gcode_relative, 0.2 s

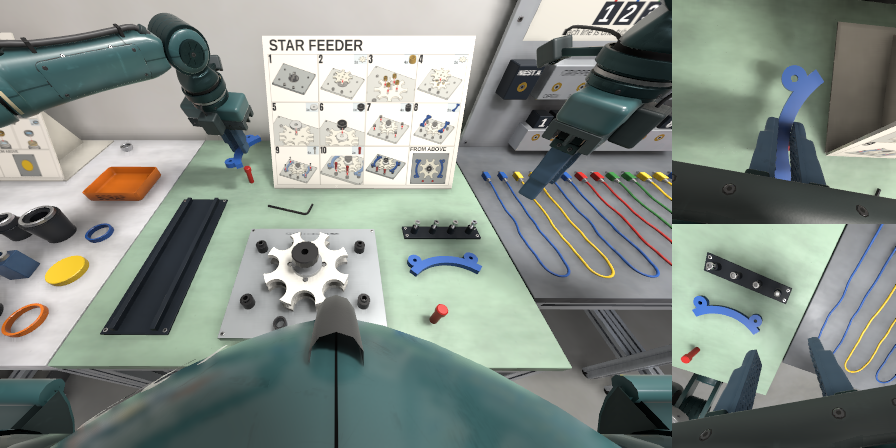R 373 -289 161, 1 1 -100, 58 -82 0, 49. L 593 218 85, 30 -5 -95, -16 -99 0, 13. Base. Head 0 49. Camera 107 0 372, 66 0 -75, 0 -100 0

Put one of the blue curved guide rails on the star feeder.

T2 G91 G1 X0.3 Y-0.1 Z0.4 A0.0 B0.0 C0.0 S7.0
M100 (base) -2.0 0.7 0.0
